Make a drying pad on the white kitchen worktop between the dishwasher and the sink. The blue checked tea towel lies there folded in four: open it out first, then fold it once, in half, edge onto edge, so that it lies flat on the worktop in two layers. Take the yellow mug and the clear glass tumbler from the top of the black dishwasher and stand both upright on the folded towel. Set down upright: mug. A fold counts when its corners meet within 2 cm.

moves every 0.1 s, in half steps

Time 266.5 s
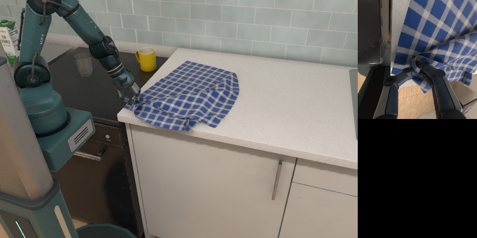C536 R453653500538593496592462489000t500494620i510499621m490501623e401554488

R506500498
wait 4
Rt500522486i500485491m500481488
Rt500512493i500495496m500491494
Rt500498500i500510501m500507499
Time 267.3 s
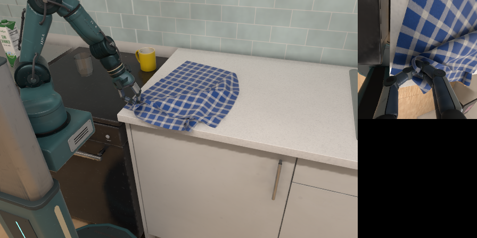C536 R454653500538593496592462489000t500494620i510500621m490502623e402554488

Rt500490502i500517502m500514500
Rt500488502i500517502m500514500
Rm500512501
Rt500497501i500504501m500505501
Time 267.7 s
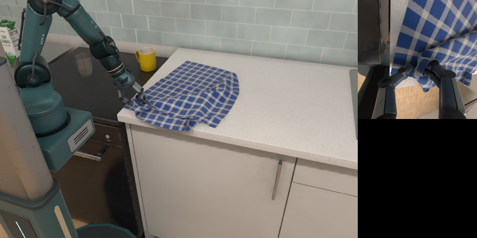C536 R454653500538593496592462489019t500483622i510517623m490516623e402554488

Rm500501500
Rt500501500i500499500m500499500
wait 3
R495478498
R487454499500502500500
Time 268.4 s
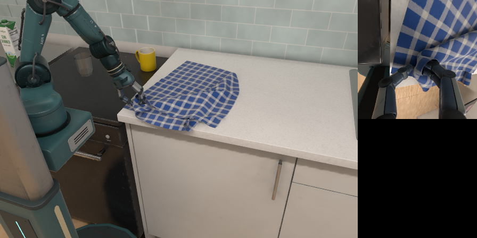C536 R453651500538592495592462490018t500484622i510516623m490516623e400553488

R486432497501508504500
R493424494503514507500
R515444490505520513500
R538468488509528518500
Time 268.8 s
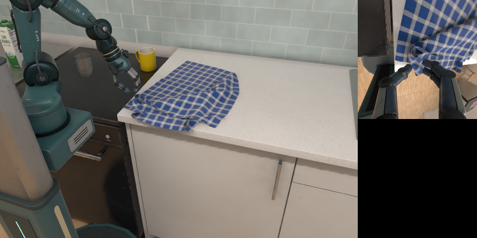C536 R452638499533594494592466480018t500484622i510516623m490516623e392550483

R552484484510534520500
R553490482509534518500
R553490482508534516500
R550488481508534516500
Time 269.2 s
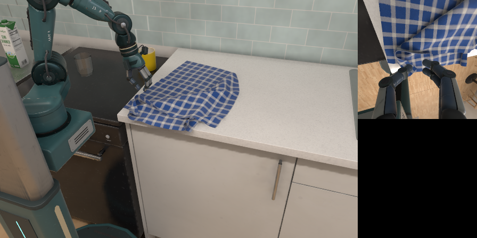C536 R461635496520598494589479459018t500484622i510516623m490516623e405550485

R550488481509534518500e562514504
R552490480509534518500
R552492480508534516500
R556494478507534512500
